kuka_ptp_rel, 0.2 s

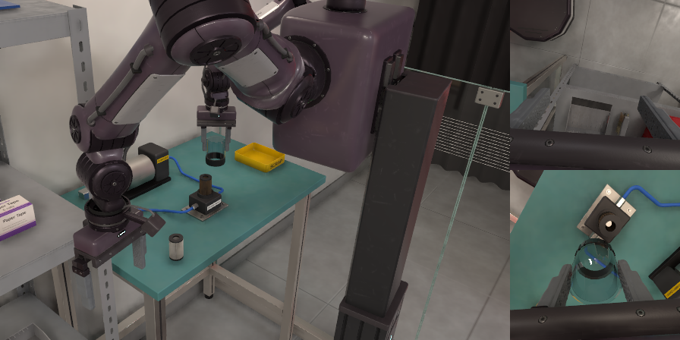R joints 103 38 -129 101 -58 4 -154, 465 -204 194, 0 0 -100, 82 57 0, 56. L joints 19 125 -54 134 -46 5 114, 239 440 257, 0 0 -100, 0 100 0, 110. Torso joints 933. Base. Camera -259 899 831, 41 -78 -47, -87 -50 6

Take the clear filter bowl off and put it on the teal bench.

R: PTP_REL {A1 0.85, A2 6.25, A3 -1.29, A4 0.02, A5 -0.44, A6 -0.32, A7 0.69}
R: GRIP(45.8)
L: PTP_REL {A1 -0.01, A2 0.00, A3 -0.16, A4 -0.18, A5 0.13, A6 0.09, A7 -0.20}
